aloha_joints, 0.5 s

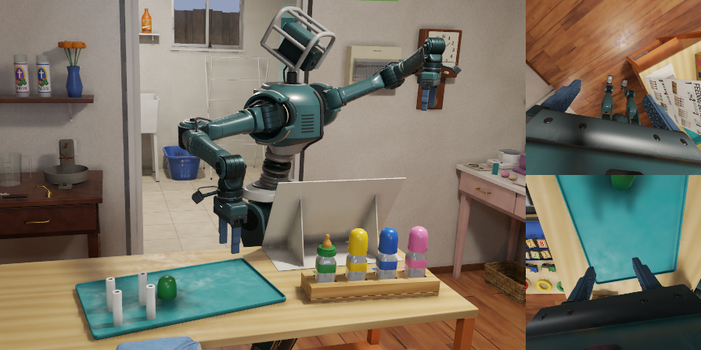R joints 104 111 -107 78 -94 85 92, 202 -700 150, 0 0 -100, -83 56 0, 65. L joints 115 30 -83 74 -73 114 -131, 494 176 457, 0 0 -100, 0 -100 0, 110. Torso joints 491. Base. Camera 915 -1865 689, -46 86 -25, 88 48 3
[2.013, 0.525, -1.451, 1.287, -1.275, 1.994, -2.290, 1.00, 1.813, 1.939, -1.876, 1.361, -1.636, 1.478, 1.598, 0.59, 0.491, 0.000, 0.000, 0.000]

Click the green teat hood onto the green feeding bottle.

[2.013, 0.524, -1.451, 1.285, -1.275, 1.995, -2.291, 1.00, 1.886, 1.983, -2.011, 0.965, -1.589, 1.378, 1.171, 0.59, 0.490, 0.000, 0.000, 0.000]
